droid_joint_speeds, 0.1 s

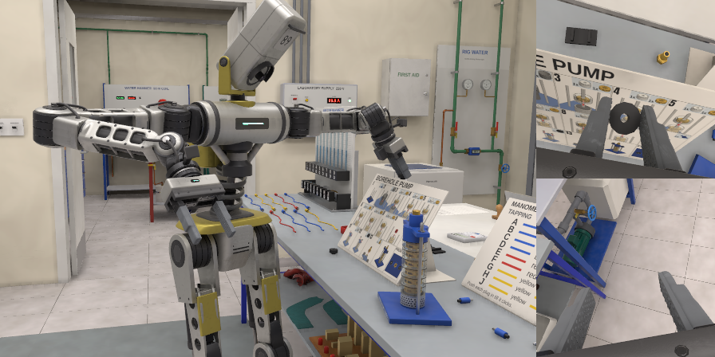R joints 75 90 -86 128 47 -48 -126, 454 -360 257, 72 1 -69, 1 -100 0, 65. L joints 87 88 -80 136 64 -106 -71, 330 417 299, 22 48 -85, 91 -41 0, 29. Torso joints 478. Base. Camera 1182 -833 476, -76 63 -13, 64 77 1

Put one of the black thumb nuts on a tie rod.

[0.03, 0.01, -0.03, 0.01, 0.00, 0.00, 0.00, 0.41, 0.43, -0.88, -0.58, -0.23, 0.04, -0.06, 0.43, 0.89, 0.000, 0.000, 0.000, 0.00]
